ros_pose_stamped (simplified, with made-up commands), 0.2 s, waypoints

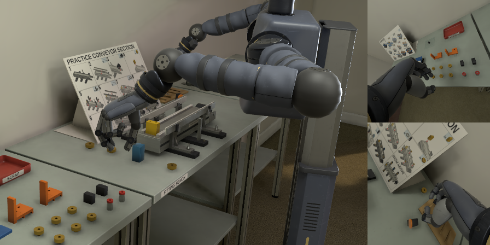R 429 -571 113, 0 1 -100, 99 15 0, 11, tips 18 28 107, 18 65 108, 6 43 74, -10 41 66, -22 39 60. L 392 431 222, 0 0 -100, -100 -9 0, 21, tips 15 -28 125, 24 -65 125, 6 -64 125, -10 -40 66, -21 -39 60. Base. Camera 135 1534 684, 10 -94 -33, -99 -13 7
right_pose: {position: {x: 0.4291, y: -0.5709, z: 0.1126}, orientation: {x: -0.653, y: -0.757, z: -0.003, w: 0.006}}
right_gripper: {position: 0.0112}
right_thumb: {thumb_x: 0.0176, thumb_y: 0.0283, thumb_z: 0.1067}
right_index: {index_x: 0.0177, index_y: 0.0655, index_z: 0.1076}
right_middle: {middle_x: 0.0062, middle_y: 0.0435, middle_z: 0.0740}
right_ring: {ring_x: -0.0095, ring_y: 0.0407, ring_z: 0.0657}
right_little: {little_x: -0.0215, little_y: 0.0392, little_z: 0.0597}
left_pose: {position: {x: 0.3924, y: 0.4313, z: 0.2222}, orientation: {x: 0.740, y: -0.673, z: 0.001, w: 0.000}}
left_gripper: {position: 0.0212}
left_thumb: {thumb_x: 0.0146, thumb_y: -0.0284, thumb_z: 0.1246}
left_index: {index_x: 0.0235, index_y: -0.0648, index_z: 0.1253}
left_middle: {middle_x: 0.0061, middle_y: -0.0644, middle_z: 0.1253}
left_ring: {ring_x: -0.0099, ring_y: -0.0400, ring_z: 0.0661}
left_little: {little_x: -0.0211, little_y: -0.0389, little_z: 0.0595}
base: {forward: 0.0000, left: 0.0000, turn_left: 0.000}

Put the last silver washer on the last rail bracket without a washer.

right_pose: {position: {x: 0.4380, y: -0.6274, z: 0.1081}, orientation: {x: -0.693, y: -0.721, z: -0.001, w: 0.002}}
right_gripper: {position: 0.0116}
right_thumb: {thumb_x: 0.0176, thumb_y: 0.0284, thumb_z: 0.1067}
right_index: {index_x: 0.0177, index_y: 0.0653, index_z: 0.1075}
right_middle: {middle_x: 0.0061, middle_y: 0.0437, middle_z: 0.0737}
right_ring: {ring_x: -0.0095, ring_y: 0.0408, ring_z: 0.0653}
right_little: {little_x: -0.0213, little_y: 0.0386, little_z: 0.0597}
left_pose: {position: {x: 0.3924, y: 0.4314, z: 0.2219}, orientation: {x: 0.740, y: -0.673, z: 0.001, w: 0.000}}
left_gripper: {position: 0.0210}
left_thumb: {thumb_x: 0.0147, thumb_y: -0.0283, thumb_z: 0.1246}
left_index: {index_x: 0.0233, index_y: -0.0644, index_z: 0.1252}
left_middle: {middle_x: 0.0061, middle_y: -0.0643, middle_z: 0.1252}
left_ring: {ring_x: -0.0099, ring_y: -0.0405, ring_z: 0.0655}
left_little: {little_x: -0.0209, little_y: -0.0388, little_z: 0.0596}
